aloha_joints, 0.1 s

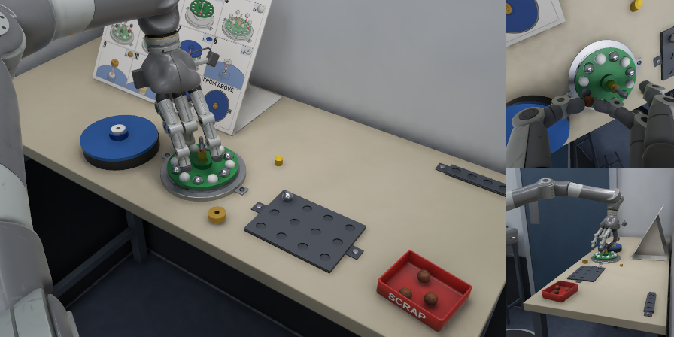R joints -61 72 -64 61 19 102 93, 627 336 58, -9 -20 -97, -42 -88 22, 12, tips 0 -20 158, 30 95 176, 0 15 160, -30 95 176. Torso joints 755. Camera -36 -309 701, 64 46 -61, 58 -81 0
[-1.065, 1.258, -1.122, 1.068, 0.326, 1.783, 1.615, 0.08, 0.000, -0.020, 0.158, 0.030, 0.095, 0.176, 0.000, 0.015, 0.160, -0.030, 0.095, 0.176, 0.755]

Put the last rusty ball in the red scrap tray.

[-1.066, 1.227, -1.127, 1.070, 0.291, 1.810, 1.597, 0.00, 0.000, -0.015, 0.155, 0.030, 0.095, 0.176, 0.000, 0.007, 0.156, -0.030, 0.095, 0.176, 0.755]
